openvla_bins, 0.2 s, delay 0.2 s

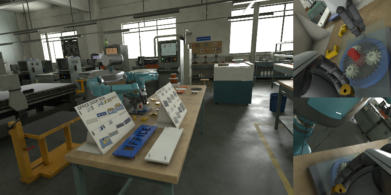R -101 90 1594, 9 96 25, -8 -25 97, 17, tips 15 29 124, 21 59 125, 4 63 125. L -28 51 1742, 8 96 26, -32 -22 92, 20, tips 16 -28 125, 21 -64 126, 4 -62 126. Base. Camera 518, -6 -97 -23

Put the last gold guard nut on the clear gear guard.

129 128 128 134 185 144 6 128 130 127 128 126 127 128 128 128 129 128 127 132 185 143 12 127 127 127 128 128 128 128 128 128 128 128 128
